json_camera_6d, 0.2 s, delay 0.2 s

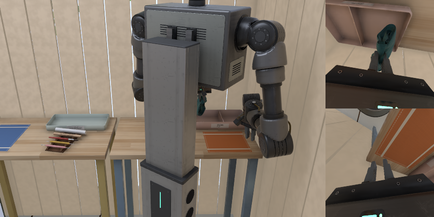R 427 139 1468, 14 82 55, -68 -33 65, 20. L 226 -53 1721, 16 64 75, -98 2 19, 10. Base. Camera 1600, 0 -92 -40
{"right": {"position": [0.427, 0.139, 1.468], "rotation": [-0.718, 0.467, -0.517, -0.683, -0.328, 0.653], "gripper": 0.020}, "left": {"position": [0.226, -0.053, 1.721], "rotation": [-0.108, 0.764, -0.636, -0.981, 0.022, 0.194], "gripper": 0.010}, "base": [0.000, 0.000, 0.000]}

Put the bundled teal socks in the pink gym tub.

{"right": {"position": [0.427, 0.139, 1.469], "rotation": [-0.717, 0.467, -0.517, -0.683, -0.327, 0.653], "gripper": 0.020}, "left": {"position": [0.205, -0.010, 1.760], "rotation": [0.024, 0.760, -0.649, -0.991, 0.104, 0.086], "gripper": 0.006}, "base": [0.000, 0.000, 0.000]}
